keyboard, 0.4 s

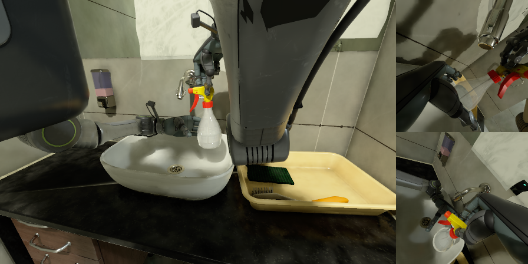R 20 83 596, 0 100 0, -44 0 90, 10, tips 18 38 148, 25 68 149, 3 65 147, -12 51 67, -26 50 60. L 12 227 611, 69 6 -72, -72 0 -69, 114, tips 18 13 147, 25 -124 148, 5 -125 149, -15 -125 145, -33 -123 122. Camera 415, -1 36 93, 100 2 0

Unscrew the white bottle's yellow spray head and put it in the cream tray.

R> x10
